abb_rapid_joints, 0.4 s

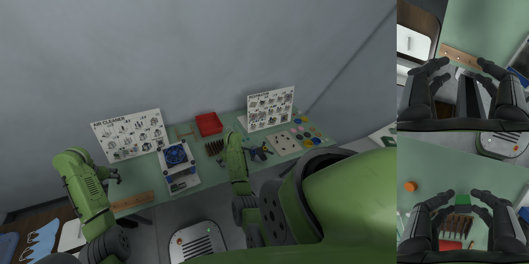R joints 17 -16 40 74 140 119 18, 428 -301 82, 1 0 -100, -24 97 0, 29, tips 18 -22 146, 18 22 147, -18 25 147, -18 -25 147. L joints 19 -24 70 64 124 142 -143, 437 322 210, 0 0 -100, 37 -93 0, 51, tips 18 33 147, 18 -33 147, -18 -33 147, -18 33 146. Torso joints 848. Base. Head -17 52. Camera 105 -23 888, 59 -19 -79, -30 -95 0
T_ROB_R: MoveAbsJ [16.9,-16.2,39.5,73.9,139.7,119.4,18.4], vmax, fine, tool0;
T_ROB_R: g_MoveTo 28.9;
T_ROB_R: Set_thumb [18.5,-22.4,146.5];
T_ROB_R: Set_index [18.4,22.5,146.7];
T_ROB_R: Set_middle [-18.4,24.7,147.3];
T_ROB_R: Set_ring [-18.4,-24.6,147.4];
T_ROB_L: MoveAbsJ [19.3,-24.2,70.5,64.0,124.2,142.4,-143.0], vmax, fine, tool0;
T_ROB_L: g_MoveTo 50.6;
T_ROB_L: Set_thumb [18.3,33.5,146.8];
T_ROB_L: Set_index [18.4,-33.1,146.7];
T_ROB_L: Set_middle [-18.4,-32.9,146.7];
T_ROB_L: Set_ring [-18.4,33.3,146.5];
Set_torso [847.5];
Set_base [0.0,0.0,0.0];
Set_head [-17.4,51.6];

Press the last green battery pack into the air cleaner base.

T_ROB_R: MoveAbsJ [16.8,-16.4,40.6,74.0,138.6,121.3,17.4], vmax, fine, tool0;
T_ROB_R: g_MoveTo 29.2;
T_ROB_R: Set_thumb [18.4,-22.5,146.3];
T_ROB_R: Set_index [18.4,22.9,146.9];
T_ROB_R: Set_middle [-18.4,19.8,146.3];
T_ROB_R: Set_ring [-18.4,-19.6,146.4];
T_ROB_L: Set_thumb [18.3,33.3,146.9];
T_ROB_L: Set_index [18.4,-33.1,146.8];
T_ROB_L: Set_middle [-18.4,-33.4,146.8];
T_ROB_L: Set_ring [-18.4,33.8,146.6];
Set_base [0.1,0.0,0.0];
